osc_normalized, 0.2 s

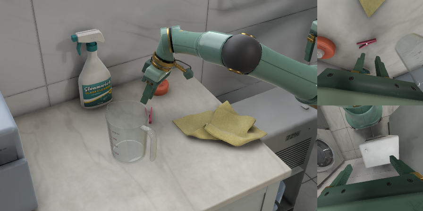R 377 6 935, 0 0 -100, 0 100 0, 110. L 502 594 879, 11 33 -94, -58 78 21, 30. Camera -478 1116 1750, 67 -39 -63, -49 -87 1

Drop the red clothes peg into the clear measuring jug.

[0.000, 0.000, 0.000, 0.000, 0.000, 0.000, -1.00, -0.001, -0.007, 0.004, -0.050, 0.042, -0.175, 0.46]
